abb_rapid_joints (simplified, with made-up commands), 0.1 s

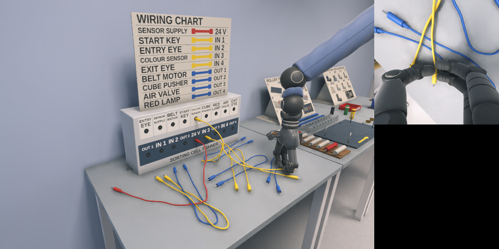R joints 68 75 -111 111 -52 -14 173, 460 -515 3, -6 8 -99, 60 -79 -10, 0, tips 0 -14 158, 15 6 159, -15 11 160. Torso joints 848. Base. Camera 294 329 493, 58 -74 -36, -79 -61 -1
MoveAbsJ [68.2,75.1,-111.4,110.8,-51.6,-13.6,173.0], v10, fine, tool0;
g_MoveTo 0.0;
Set_thumb [0.0,-14.0,158.1];
Set_index [15.2,5.5,158.9];
Set_middle [-15.2,10.8,159.6];
Set_torso [847.6];
Set_base [0.0,0.0,0.0];

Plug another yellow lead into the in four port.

MoveAbsJ [68.1,75.0,-111.5,110.6,-51.6,-13.5,173.0], v10, fine, tool0;
Set_thumb [0.0,-11.4,156.8];
Set_index [15.2,4.7,159.3];
Set_middle [-15.2,8.6,158.9];
